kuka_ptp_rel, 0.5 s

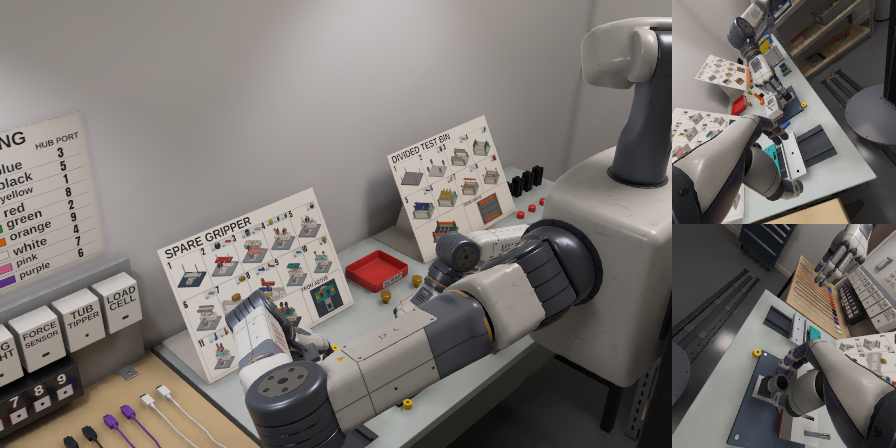R joints 37 31 -68 105 58 -56 -20, 410 7 83, 0 0 -100, 15 99 0, 22, tips 14 27 124, 24 64 125, 6 64 126, -10 43 56, -22 42 51. L joints 48 76 -69 108 110 -56 -68, 415 296 169, 0 0 -100, -9 100 0, 65, tips 15 -7 125, 24 -87 126, 7 -86 126, -10 -40 66, -21 -39 59. Torso joints 817. Base. Camera -325 947 1059, 63 -60 -50, -69 -72 0

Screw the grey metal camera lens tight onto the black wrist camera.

R: PTP_REL {A1 -2.11, A2 -1.07, A3 0.41, A4 0.35, A5 -0.83, A6 3.86, A7 -0.32}
R: GRIP(42.2)
R: SET_thumb({thumb_x 0.4, thumb_y -12.2, thumb_z -0.4})
R: SET_index({index_x 0.4, index_y 11.7, index_z 0.3})
R: SET_middle({middle_x 0.0, middle_y 11.6, middle_z 0.3})
R: SET_ring({ring_x 0.4, ring_y -2.7, ring_z 5.2})
R: SET_little({little_x 0.3, little_y -1.4, little_z 4.3})
L: PTP_REL {A1 -0.05, A2 0.04, A3 0.03, A4 -0.13, A5 0.17, A6 -0.03, A7 -0.23}
L: GRIP(64.2)
